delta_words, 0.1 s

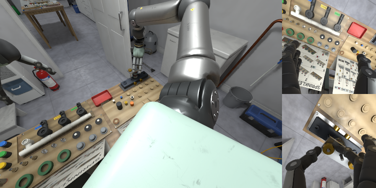R -13 481 658, 0 100 0, -20 0 -98, 32, tips 0 -27 145, 23 78 145, 0 23 146, -23 79 145. L -387 258 250, 0 100 0, 54 0 84, 126, tips 0 76 145, 23 -74 147, 0 -74 147, -23 -74 147. Camera 621, 0 79 62, 100 0 0

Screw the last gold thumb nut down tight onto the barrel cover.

R up 5 away 1 open 1t500500500i500516491m500502500r500519488 L right 0 tipaway 0
